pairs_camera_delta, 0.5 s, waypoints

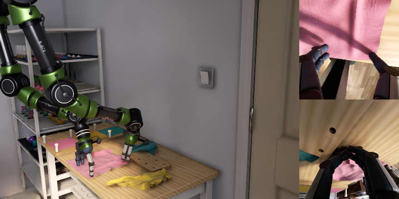R -111 284 1417, -25 94 22, -19 18 -97, 0, tips 0 -6 147, 12 5 147, -12 5 149. L -290 310 1344, -4 96 29, 59 26 -76, 99, tips 0 59 146, 12 -58 147, -12 -58 147. Base. Camera 1383, -3 -98 -21

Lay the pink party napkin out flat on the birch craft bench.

R: position x=+12 y=+2 z=-11 rotation rx=-0.1 ry=+0.0 rz=+0.1 grip=+1 thumb thumb_x=+0 thumb_y=+12 thumb_z=-6 index index_x=+0 index_y=-8 index_z=-3 middle middle_x=+0 middle_y=-10 middle_z=-4 | L: position x=+10 y=+6 z=-9 rotation rx=+0.7 ry=-0.2 rz=+0.6 grip=+4 thumb thumb_x=+0 thumb_y=+4 thumb_z=-1 index index_x=+0 index_y=+0 index_z=+0 middle middle_x=+0 middle_y=+0 middle_z=+0 | base forward=+0 left=+0 turn_left=+0.0
